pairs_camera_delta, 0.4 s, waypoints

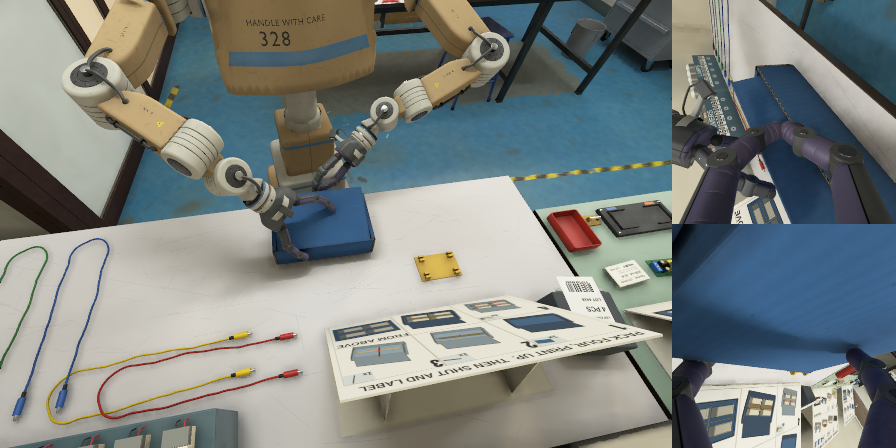R -44 17 688, 63 42 65, 47 -87 11, 112, tips 0 -64 146, 0 65 146. L -44 -89 747, -68 72 13, 38 19 91, 0, tips 0 4 145, 0 -6 147. Base. Camera 659, 1 -55 -83

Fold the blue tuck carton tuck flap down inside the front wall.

R: position x=+0 y=+0 z=+2 rotation rx=-0.1 ry=-0.1 rz=+0.3 grip=-15 thumb thumb_x=+0 thumb_y=+0 thumb_z=+0 index index_x=+0 index_y=-3 index_z=+1 | L: position x=-1 y=-14 z=-37 rotation rx=+4.5 ry=+19.9 rz=-3.9 thumb thumb_x=+0 thumb_y=-14 thumb_z=-7 index index_x=+0 index_y=+23 index_z=-13 | base forward=+0 left=+0 turn_left=+0.0
